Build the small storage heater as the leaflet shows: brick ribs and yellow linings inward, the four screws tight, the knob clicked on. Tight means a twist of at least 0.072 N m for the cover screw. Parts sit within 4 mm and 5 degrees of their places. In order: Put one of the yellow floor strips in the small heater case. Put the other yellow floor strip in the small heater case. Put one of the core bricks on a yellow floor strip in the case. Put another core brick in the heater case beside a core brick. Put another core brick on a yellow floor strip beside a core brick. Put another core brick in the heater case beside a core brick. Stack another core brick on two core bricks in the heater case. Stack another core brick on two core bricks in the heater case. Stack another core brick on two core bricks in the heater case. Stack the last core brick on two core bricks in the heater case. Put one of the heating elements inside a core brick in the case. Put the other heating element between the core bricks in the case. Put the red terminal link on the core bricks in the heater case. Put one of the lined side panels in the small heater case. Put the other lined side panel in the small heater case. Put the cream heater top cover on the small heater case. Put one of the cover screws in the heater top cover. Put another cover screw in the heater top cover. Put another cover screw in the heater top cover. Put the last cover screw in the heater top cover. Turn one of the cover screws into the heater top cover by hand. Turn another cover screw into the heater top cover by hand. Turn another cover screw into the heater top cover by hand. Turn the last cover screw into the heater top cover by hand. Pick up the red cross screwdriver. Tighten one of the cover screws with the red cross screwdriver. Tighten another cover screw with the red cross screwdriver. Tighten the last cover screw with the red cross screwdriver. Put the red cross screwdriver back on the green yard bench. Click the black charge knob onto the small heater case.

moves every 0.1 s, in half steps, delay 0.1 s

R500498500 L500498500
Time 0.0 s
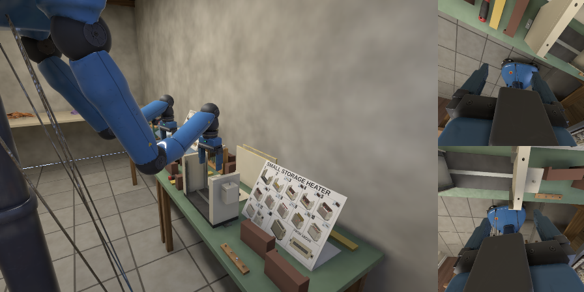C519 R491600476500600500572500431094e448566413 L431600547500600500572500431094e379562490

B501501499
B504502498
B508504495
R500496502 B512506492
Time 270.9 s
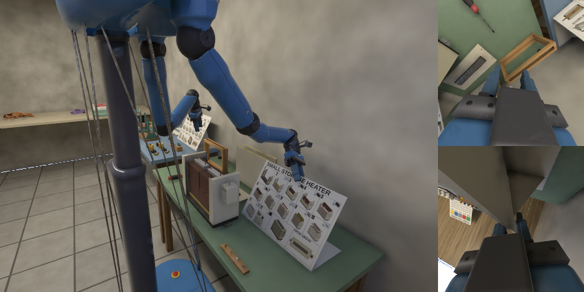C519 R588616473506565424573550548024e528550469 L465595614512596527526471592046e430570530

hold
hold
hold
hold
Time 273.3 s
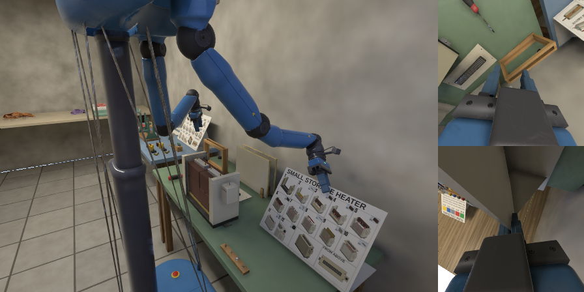C519 R608614446506564424572550548007e537549457 L465595614512596527526471592046e430570530

R506504491
R498502500
hold
hold
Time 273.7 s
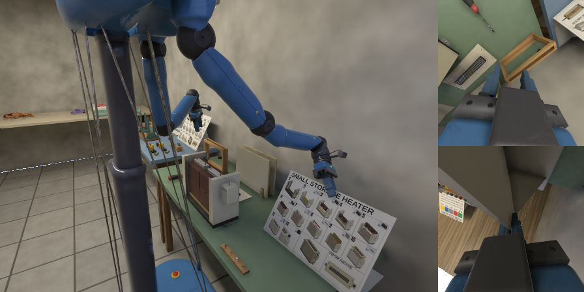C519 R610616442506564423572550547007e540547457 L465595614512596527526471592046e430570530

hold
R500496498500500500523 L489486508504496499500
R500494500500500500528 L476476523506492497500
R499484515 L457464539511486496500
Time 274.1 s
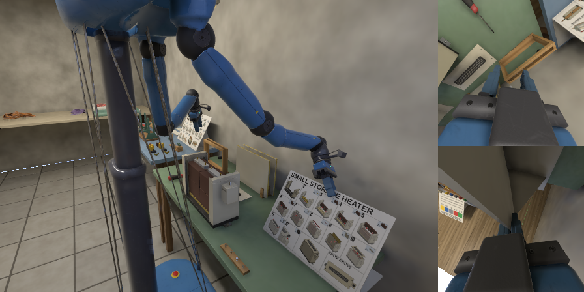C519 R610616442506564424572550548007e539547457 L464594615512595528525470592046e430570530

R496470531500500500530 L440452550515480495500
R495458546502502498500 L429446552517476495500
R491454551504508491500 L424444549518476497500
R486464541510520476500 L421444544518478499500
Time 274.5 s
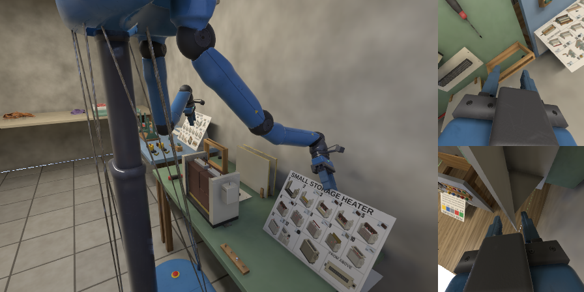C519 R610611448506565424573549547044e539547459 L453585625511591539510459591046e429570534

R479478527515534460500 L420444538518478499500
R475482517520540453500 L417442532518476499500
R472482514521542451500 L414442529520476500500
R468480512522544453500 L415444523518478501500
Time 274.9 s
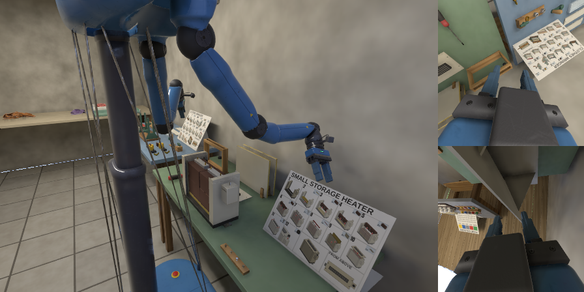C519 R606605456508571430592522533044e532552458 L435573634505585553494448585046e427569537

R466478513522544455500 L418446518516480501500
R469476516522546457500 L437458510513484502500
R471478520523546461504 L460472506509490502500
R478480523523548461500 L482484503504494501500
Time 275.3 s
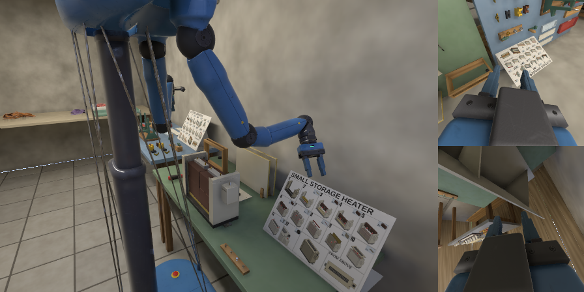C519 R599602458512578438599489505044e523558454 L419564638497578562483438577046e425569540

R485484525523550463500
R492488530524550465500
R499490535524552465500 L500496498
R506492544522554467500
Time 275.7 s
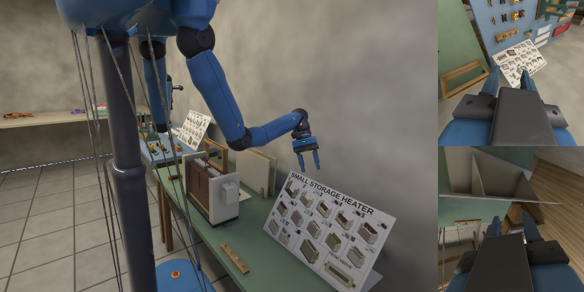C519 R595598465515585449583461460048e519560453 L415562638494576564480436574046e424568540

R511494549523554469500 L500496500
R516496552523554469504
R521498557523556471503
R522500559524558475500
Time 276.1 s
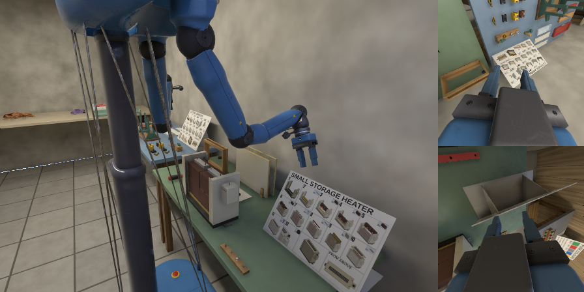C519 R597598475517589457547454425048e521558456 L415562638494576564480436574046e424569540

R520498559524558477505
R517494558524560479500
R513492559524560479500
R511492559523560481503
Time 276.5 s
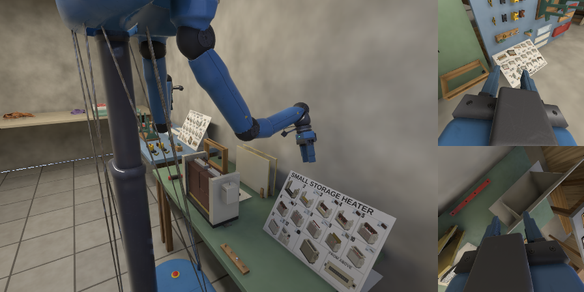C519 R602599489516592465500465406051e528553463 L415562638494576564480436574046e424569540

R509492557521562484503
R509490557522562486500
R507490556522562486500
R505488556520562488500
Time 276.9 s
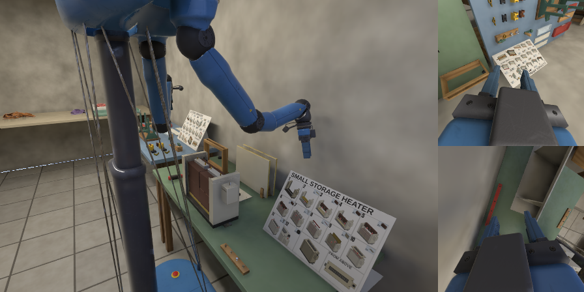C519 R604598502514595473453483413056e532547469 L415562638494576564480436574046e424569540

R502486553519560490500
R500486543515548493500
R499490529511532496505
R500494512506516499500
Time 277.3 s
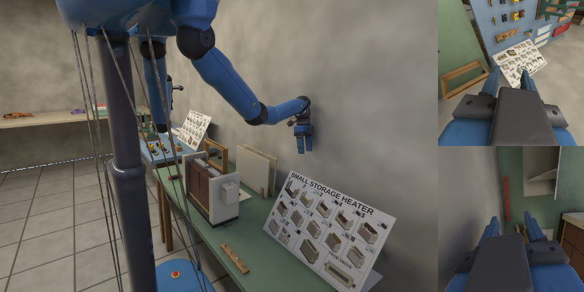C519 R605596513512597481420498440056e536541474 L415562638494576564480436574046e424569540

hold
hold
R500496500502500500505
R498496500500500498497
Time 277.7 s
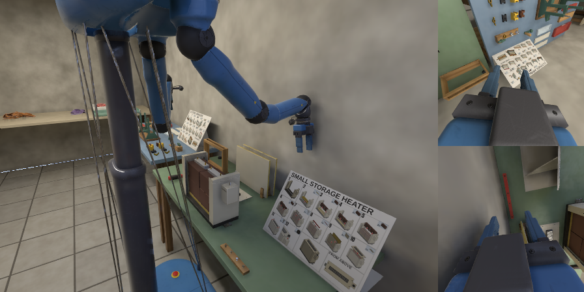C519 R605596515511598482416499446061e537540474 L415562638494576564480436574046e424569540

hold
R500494500500500500500
hold
hold
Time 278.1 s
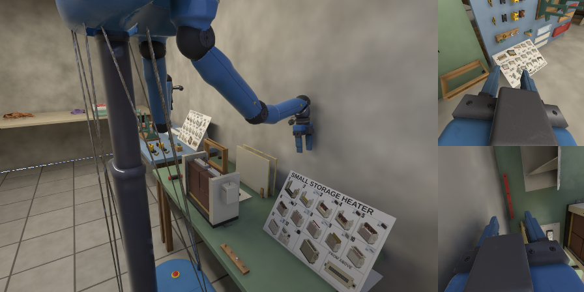C519 R605596515511598482416500446058e536540474 L415562638494576564480436574046e424569540

hold
R500500500 L500500500
R500508500e500514500 L500508500e500512500
R498516500e500526500 L500518500e500524502
R498526500e500534500 L500524500e500532502
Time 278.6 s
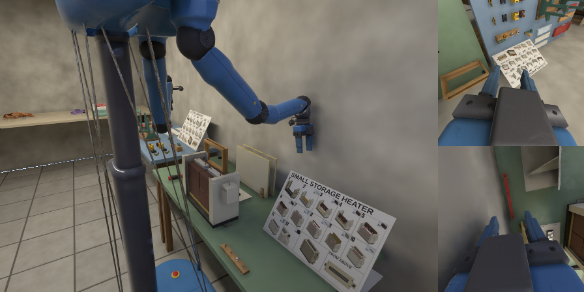C519 R605597515511598482416500446058e536541474 L415563638494576564480436574046e424570540

R500532500e500536500 L500530500e500536500
R502540500e500540500 L500540500e501540496
R500546500e500540500 L500548500e500542492
R500540498e500540500 L500542498e501540496
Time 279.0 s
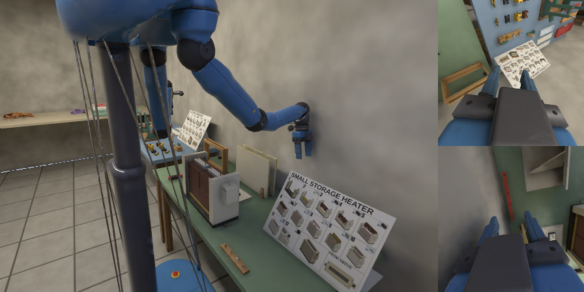C519 R605605515511598482416500446058e536549474 L415571638494576564480436574046e424578540

R500538498e500540500 L498536498e500540498
R500536500e500540500 L498536500e500540500
R500532500e500540500 L500534500e500540502
R500532500e500540500 L500532500e500540502
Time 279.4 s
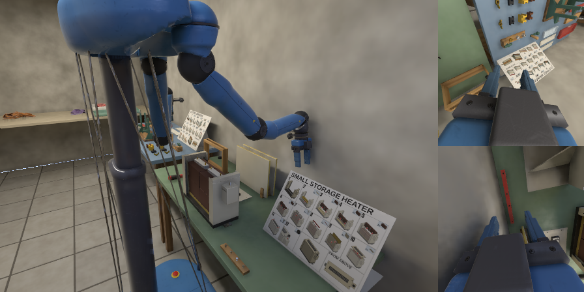C519 R605616515511598482416500446058e536558474 L415581638494576564480436574046e424587539

R500536500e500540500 L500536500e500540500
R500536500e500540500 L500536500e500540500
R500536500e500540500 L500536500e500540500
R500534500e500540500 L500534500e500540500
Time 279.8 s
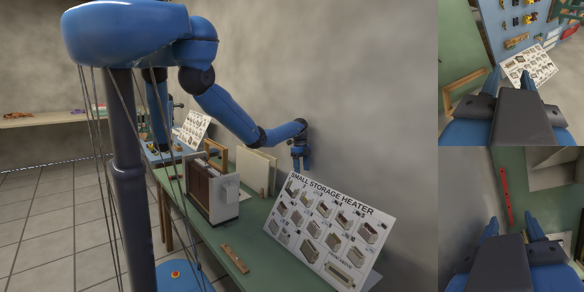C519 R605624515511598482416500446058e536567474 L415590638494576564480436574046e425596539

R498532500e500542500 L500532498e500540502
R500534500e500542500 L500534500e500540500
R500536498e500540500 L500536500e500540500
R500536498e500540500 L500536500e500540498
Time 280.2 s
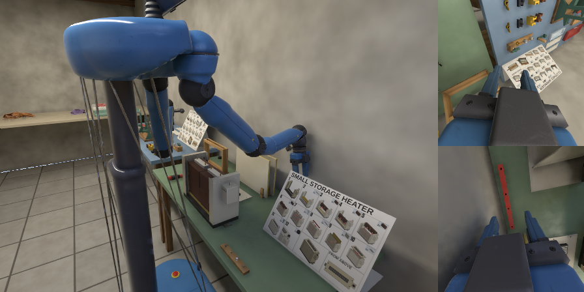C519 R605633515511598482416500446058e536576474 L415599638494576564480436574046e424605539

R500534500e500540500 L500534500e500540500
R500534500e500540500 L500534498e500540500
R500536500e500540500 L500534498e500540500
R500536500e500540500 L500536500e500540500
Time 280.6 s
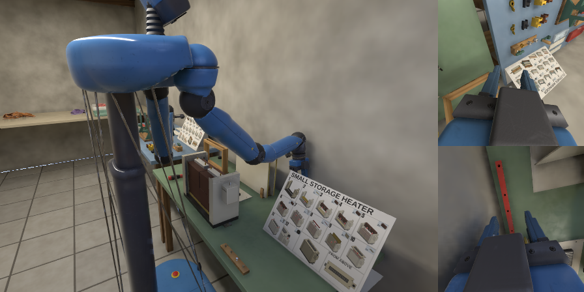C519 R605641515511598482416500446058e536585474 L415607638494576564480436574046e425613539

R500536500e500540500 L500536500e500540500
R500536500e500540500 L500536500e500540500
R500534500e500540500 L498534500e500540500
R498532500e500540500 L498534500e500540500
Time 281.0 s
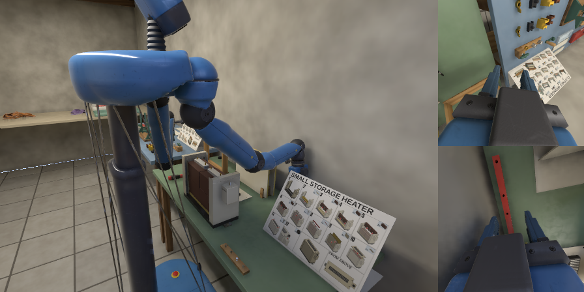C519 R605651515511598482416500446058e536594474 L415617638494576564480436574046e425622539

R498532500e500540500 L500534500e500540500
R500534500e500540500 L500532500e500540502
R500528500e500540500 L500526500e499540506
R500518498e500534500 L500518500e500532508
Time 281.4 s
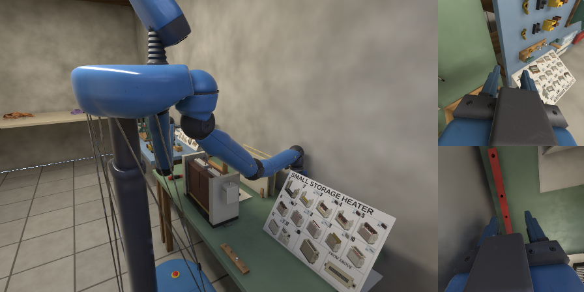C519 R605660515511598482416500446058e536602474 L415626638494576564480436574046e424631539

R500510498e500520500 L500510498e501520504
L500502498
hold
R500496500
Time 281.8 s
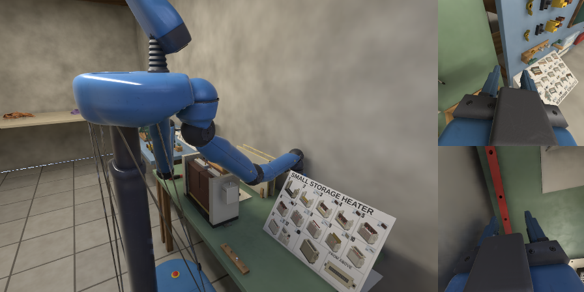C519 R605663515511598482416500446058e536607474 L415629638494576564480436574046e424636540

hold
hold
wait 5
R505512503
R509530506500502500500
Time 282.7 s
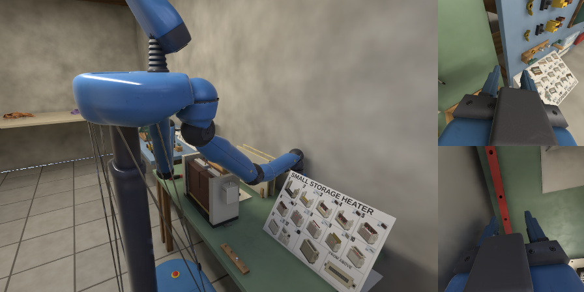C519 R605663515511598482416500446058e536607474 L415629638494576564480436574046e424636540

R507542505
R502546502
R500532500
R500512500
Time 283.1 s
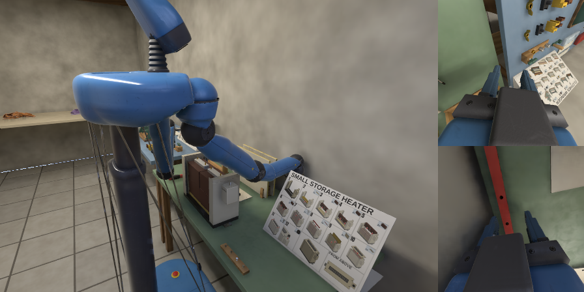C519 R606673516511598482415500447058e538604476 L415629638494576564480436574046e424636540

R500500500
hold
R500496500500500500460
R500496500500500500460
R500496500500500500460
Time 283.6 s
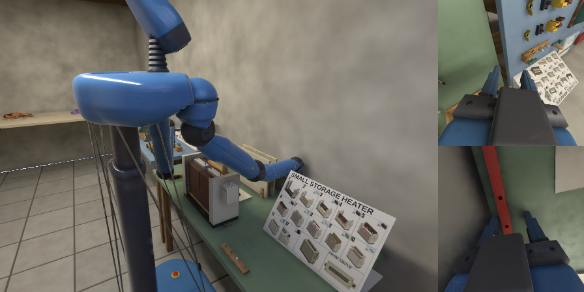C519 R606675516511598482415500447058e539604476 L415629638494576564480436574046e424636540

hold
R500496500500500500460
R498496500500500500465
hold
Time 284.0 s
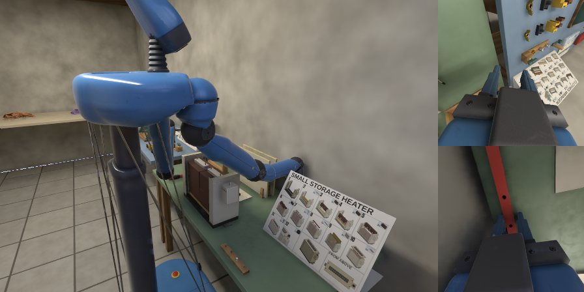C519 R606675516511598482415500447021e539604476 L415629638494576564480436574046e424636540

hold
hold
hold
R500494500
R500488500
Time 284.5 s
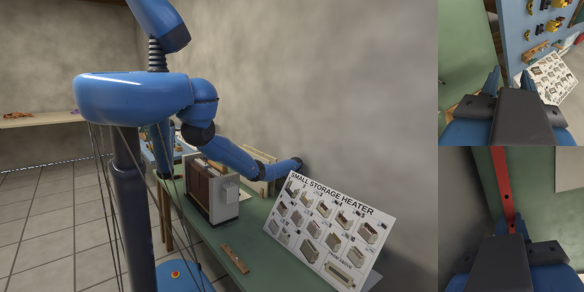C519 R606675516511598482415500447019e539604476 L415629638494576564480436574046e424636540

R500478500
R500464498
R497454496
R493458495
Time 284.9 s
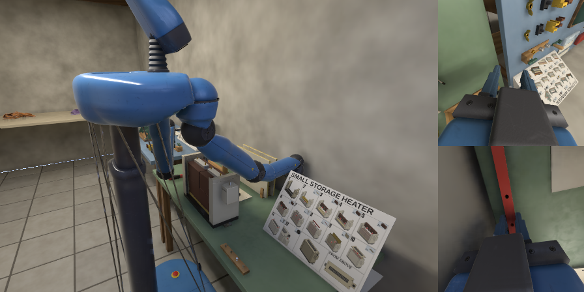C519 R606670516511598482415500447020e538605476 L415629638494576564480436574046e424636540

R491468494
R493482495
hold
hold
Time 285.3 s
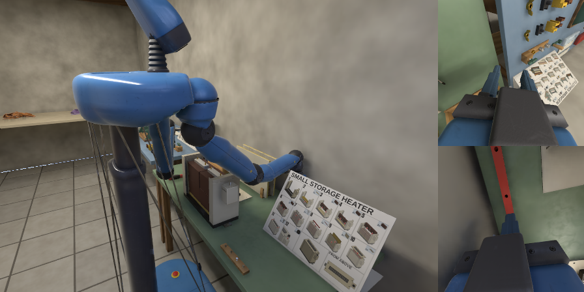C519 R605665515511598482415500447000e536607474 L415629638494576564480436574046e424636540

R500492500500500500540
R500490500500500500540
R500492500500500500540
R500494500500500500540
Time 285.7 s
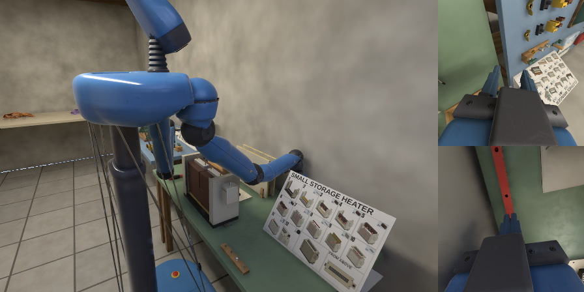C519 R605664515511598482415500447010e536607474 L415629638494576564480436574046e424636540

R500496500500500500528
hold
hold
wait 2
R502510500500498500503
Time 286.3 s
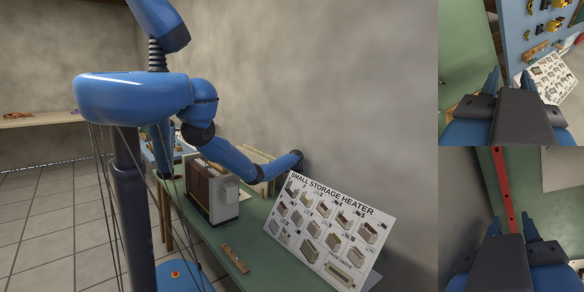C519 R605664515511598482415500447046e536607474 L415629638494576564480436574046e424636540

R502526502502498500504
R502536502502498500500
R502538502
R502526500
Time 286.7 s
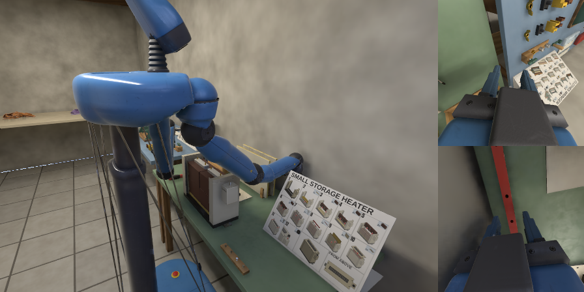C519 R605670515511598483416500446050e537607474 L415629638494576564480436574046e424636540

R500512500
hold
hold
R500496500500500500460
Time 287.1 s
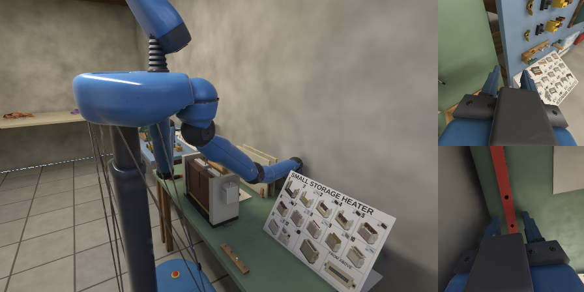C519 R605674515511598483416500446050e537606475 L415629638494576564480436574046e424636540

R500498500500500502460
R500496500500500500460
hold
R500494500500500500460
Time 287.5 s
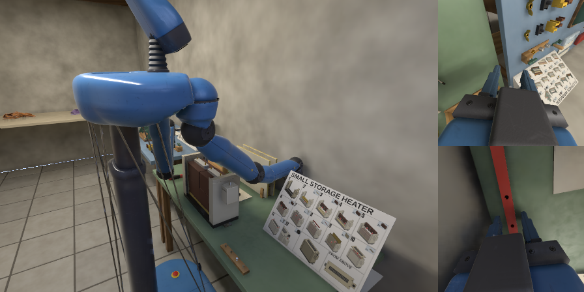C519 R605675515511598483416500446036e537606475 L415629638494576564480436574046e424636540

R500494500500500500472
hold
hold
hold
R500488500
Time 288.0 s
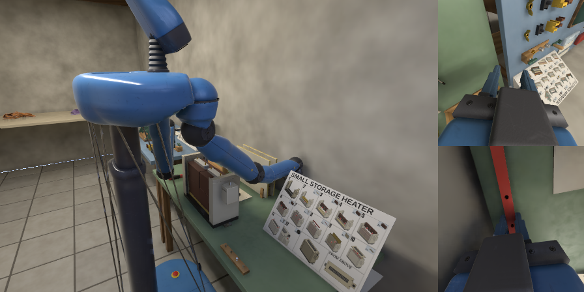C519 R605675515511598483416500446019e537606475 L415629638494576564480436574046e424636540

R500478500
R498464498
R498456498
R500458500
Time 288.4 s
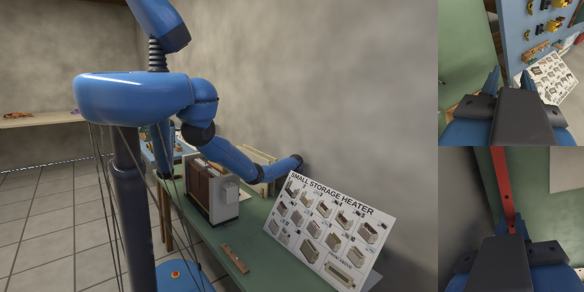C519 R605670515511598483416500446019e537607474 L415629638494576564480436574046e424636540

R500466500
R500478500
hold
hold
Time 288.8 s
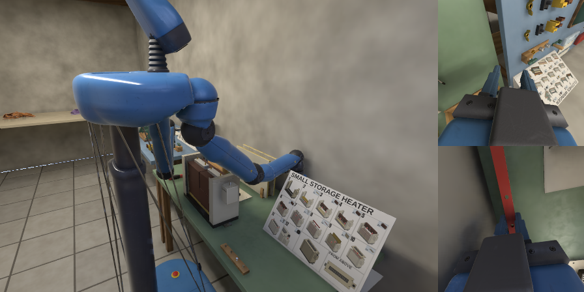C519 R605665515511598483416500446019e537607474 L415629638494576564480436574046e424636540

hold
R500494500 L500494500
R500486500e500492500 L500486500e500492500
R500476498e500480500 L500476500e500480500
R500466498e500470500 L498468500e500470498
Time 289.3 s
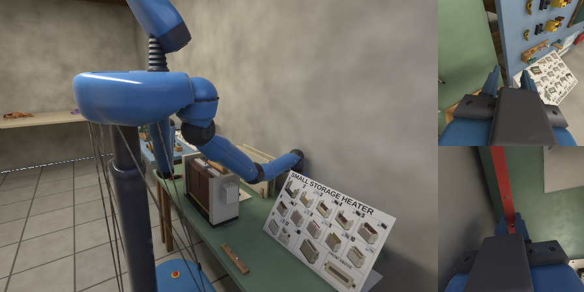C519 R605663515511598483416500446019e537606474 L415628638494576564480436574046e424635540

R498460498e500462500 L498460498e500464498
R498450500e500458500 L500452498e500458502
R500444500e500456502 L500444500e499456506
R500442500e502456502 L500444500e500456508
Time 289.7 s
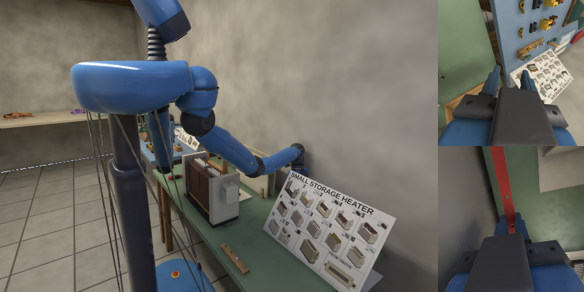C519 R605654515511598483416500446019e537598474 L415619638494576564480436574046e424627540

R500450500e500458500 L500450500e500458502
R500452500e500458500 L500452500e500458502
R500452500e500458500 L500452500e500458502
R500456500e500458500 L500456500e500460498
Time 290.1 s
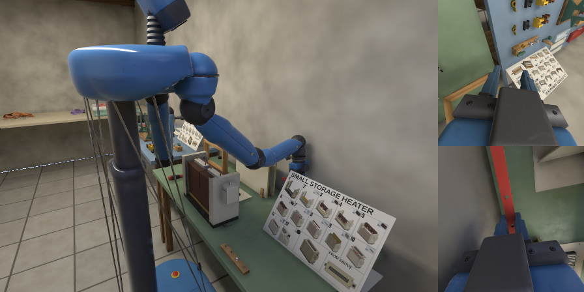C519 R605644515511598483416500446019e537589474 L415608638494576564480436574046e424618541

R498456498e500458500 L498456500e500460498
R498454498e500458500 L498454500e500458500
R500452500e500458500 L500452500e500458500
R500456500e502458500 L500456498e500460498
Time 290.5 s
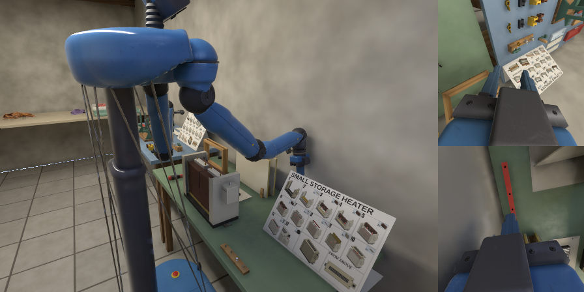C519 R605634515511598483416500446000e537580474 L415599638494576564480436574046e424608541

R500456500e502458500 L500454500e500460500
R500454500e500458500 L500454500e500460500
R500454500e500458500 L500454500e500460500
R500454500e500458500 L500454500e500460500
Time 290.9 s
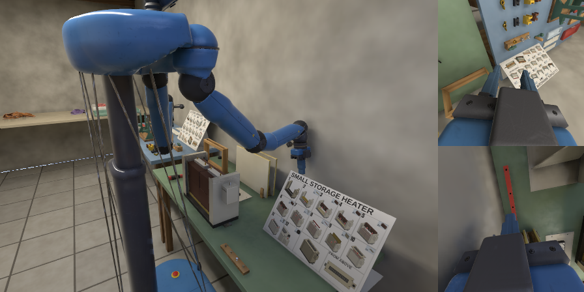C519 R605625515511598483416500446000e537570474 L415590638494576564480436574046e424599541

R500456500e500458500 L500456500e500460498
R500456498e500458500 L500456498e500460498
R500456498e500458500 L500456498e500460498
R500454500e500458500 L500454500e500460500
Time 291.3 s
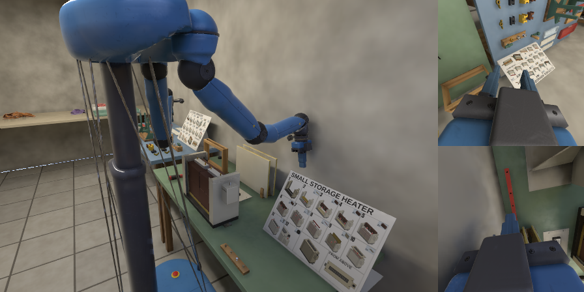C519 R605616515511598483416500446000e537561474 L415581638494576564480436574046e424590541

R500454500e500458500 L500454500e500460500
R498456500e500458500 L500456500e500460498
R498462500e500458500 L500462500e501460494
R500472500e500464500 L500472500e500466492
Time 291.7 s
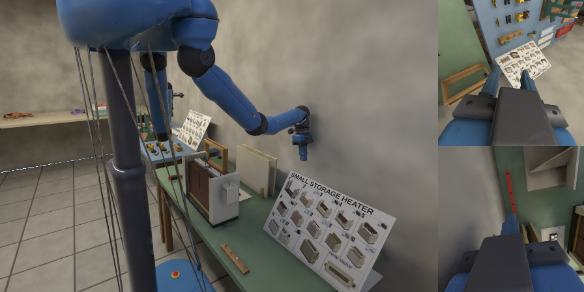C519 R605607515511598483416500446000e537552474 L415572638494576564480436574046e424581541

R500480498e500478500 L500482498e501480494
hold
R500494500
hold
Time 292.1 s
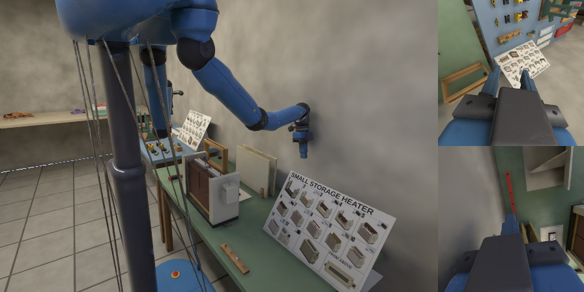C519 R605605515511598483416500446000e537547474 L415569638494577564480436574046e424576540

hold
hold
R505502493498500498525
R510508486493500497540
R511512484493500495540 L500494500
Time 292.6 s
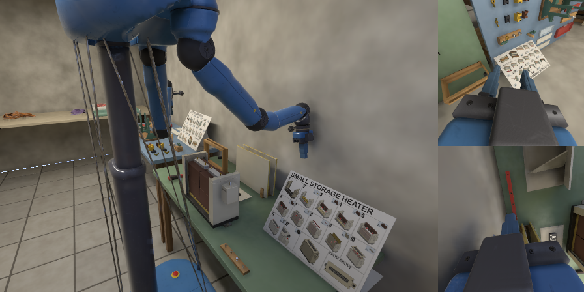C519 R606605515512598482416500446000e537547474 L415569638494576564480436574046e424576540

R511510484493500495540
R506506489495500497540
R502498498498500498535
hold
